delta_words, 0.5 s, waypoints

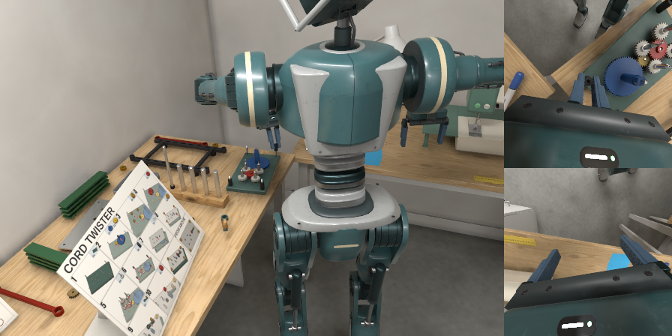R 508 720 1191, 0 100 0, -100 0 -3, 110. L 31 800 1362, 12 93 -35, -95 0 -33, 14. Base. Camera 869, -4 55 83, 100 7 0

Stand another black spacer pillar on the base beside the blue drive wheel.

R right 0 L down 12 tipaway 0 close 3 B500500500
